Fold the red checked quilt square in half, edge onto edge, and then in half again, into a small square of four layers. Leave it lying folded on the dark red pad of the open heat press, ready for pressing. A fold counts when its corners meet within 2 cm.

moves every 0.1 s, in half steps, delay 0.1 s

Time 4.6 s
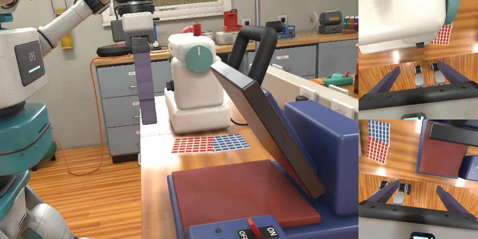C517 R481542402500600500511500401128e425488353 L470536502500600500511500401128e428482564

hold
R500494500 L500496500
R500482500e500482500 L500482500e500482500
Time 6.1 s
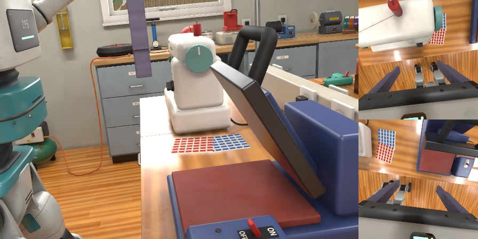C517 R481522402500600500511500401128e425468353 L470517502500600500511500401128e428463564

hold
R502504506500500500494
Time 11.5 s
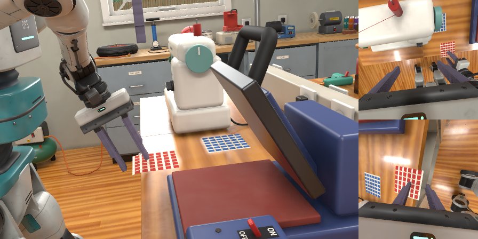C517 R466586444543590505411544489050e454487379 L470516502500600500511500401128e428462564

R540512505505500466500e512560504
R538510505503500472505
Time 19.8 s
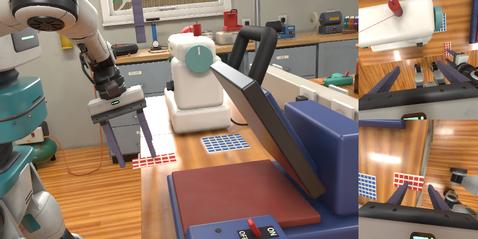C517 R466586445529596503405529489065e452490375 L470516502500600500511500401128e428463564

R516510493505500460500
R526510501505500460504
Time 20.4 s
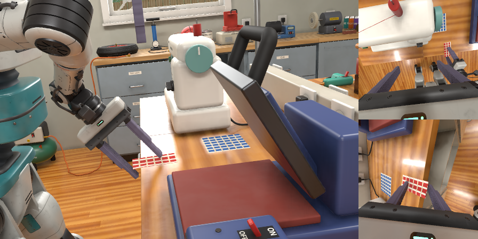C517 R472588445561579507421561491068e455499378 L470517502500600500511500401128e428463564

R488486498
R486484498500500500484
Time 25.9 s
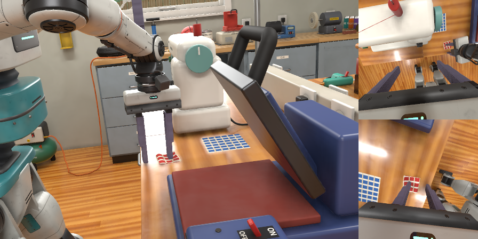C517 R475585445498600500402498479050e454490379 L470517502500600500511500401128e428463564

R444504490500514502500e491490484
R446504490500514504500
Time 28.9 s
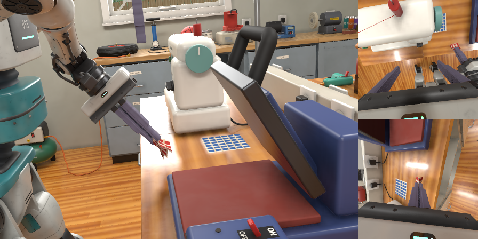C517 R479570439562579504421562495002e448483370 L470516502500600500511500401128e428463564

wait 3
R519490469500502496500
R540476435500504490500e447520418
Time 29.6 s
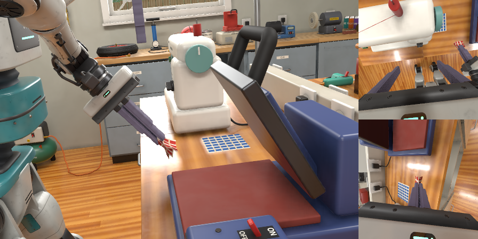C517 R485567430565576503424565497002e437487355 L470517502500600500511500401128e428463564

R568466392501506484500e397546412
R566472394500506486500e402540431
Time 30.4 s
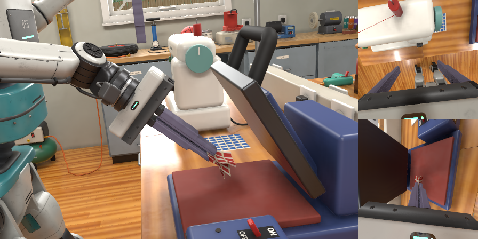C517 R511561386576565497435576503002e408500336 L470516502500600500511500401128e428462564

R517516467
R506524490
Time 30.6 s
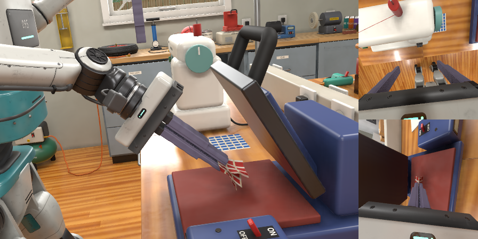C517 R513563380577564495436577504002e407500336 L470517502500600500511500401128e428462564

R500526502
R500522502500500500510
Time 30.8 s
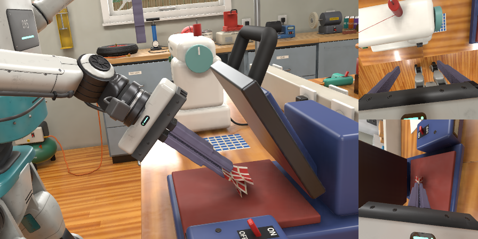C517 R514566380577564495436577504002e408500336 L470516502500600500511500401128e428462564

R498516500
hold
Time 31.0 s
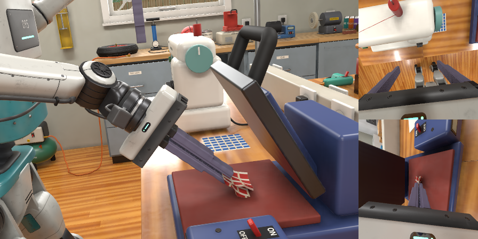C517 R514568380577564495436577504002e408501336 L470516502500600500511500401128e428462564

R498502500
hold
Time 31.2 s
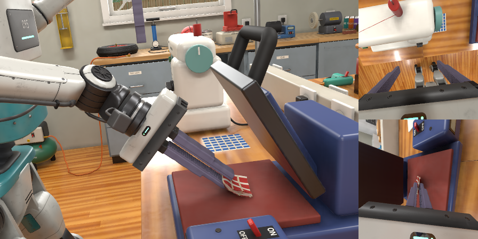C517 R513568380577564495436577504012e408501336 L470516502500600500511500401128e428462564

hold
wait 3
R492498500500500500503
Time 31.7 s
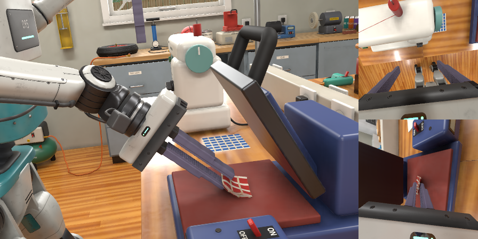C517 R513568380577564495436577504012e408501336 L470516502500600500511500401128e428462564

R482496501500500500506
R474494503
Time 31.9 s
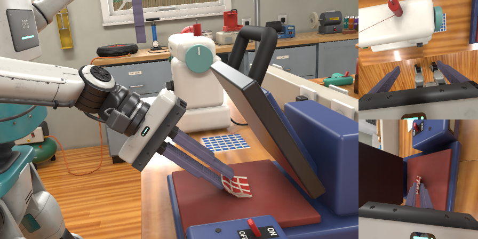C517 R512568380577564495436577504014e406501335 L470517502500600500511500401128e428462564

R466490503500500502513
R452478500500500508500
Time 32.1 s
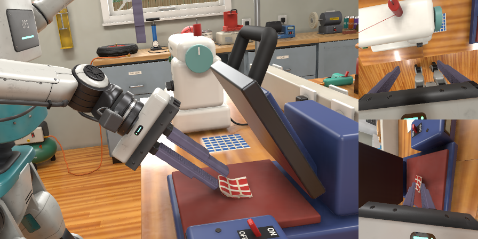C517 R509567380576564495436577504028e403502335 L470516502500600500511500401128e428462564

R438462504500500514517
R426448505501500522500
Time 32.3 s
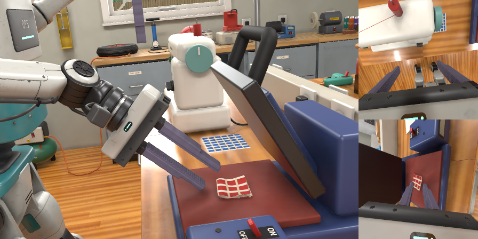C517 R501563380573568495432573504048e397503333 L470516502500600500511500401128e428462564

R420442505501500526512
R426448505501500524500
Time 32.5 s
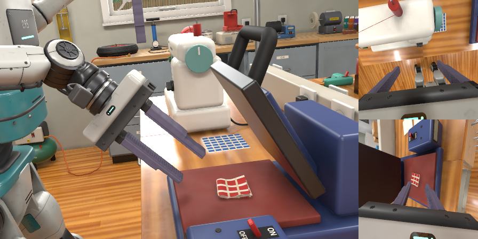C517 R494558381568573496427568505058e392504333 L470516502500600500511500401128e428462564

R440458504501500520500
R468476503
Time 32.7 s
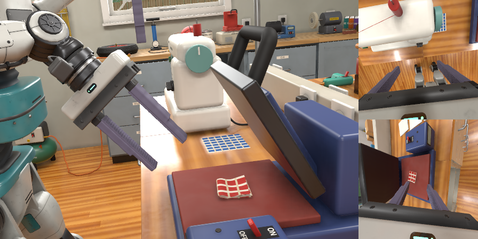C517 R486552381561579496421562505060e390504332 L470516502500600500511500401128e428462564

R490492502500500504500
R500500500
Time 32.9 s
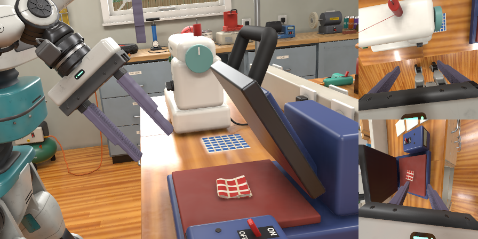C517 R483550382559581496420559505060e390505332 L470516502500600500511500401128e428462564

hold
hold
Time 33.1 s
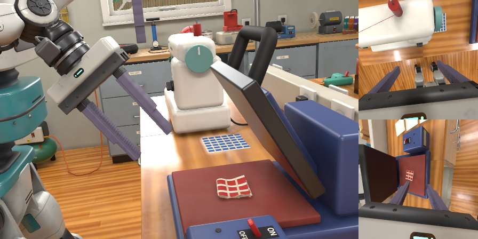C517 R484550382559581496419559505060e390504332 L470517502500600500511500401128e428462564

hold
hold
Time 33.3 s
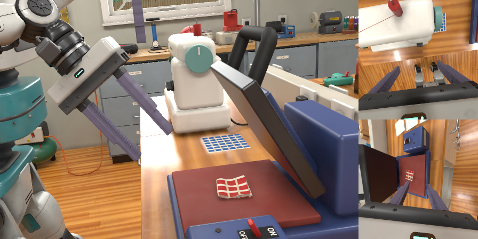C517 R484550382559581496419559505060e390504332 L470516502500600500511500401128e428462564

hold
hold
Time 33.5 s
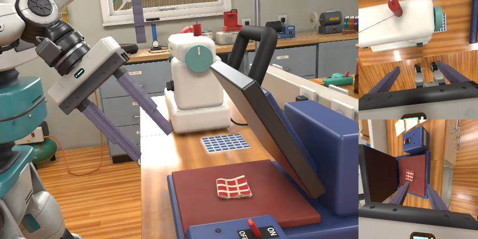C517 R484551382559581496419559505060e390504332 L470516502500600500511500401128e428462564

hold
hold
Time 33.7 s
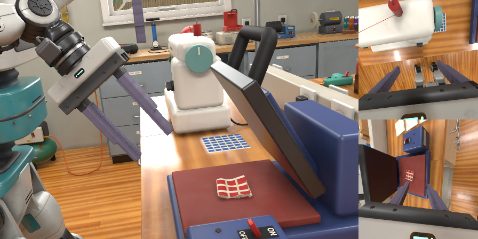C517 R484551382559581496419559505060e390504332 L470516502500600500511500401128e428462564

hold
hold
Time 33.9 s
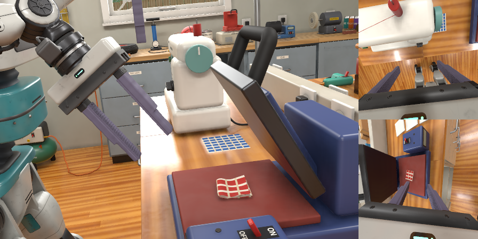C517 R484551382559581496419559505060e390504332 L470516502500600500511500401128e428462564

done
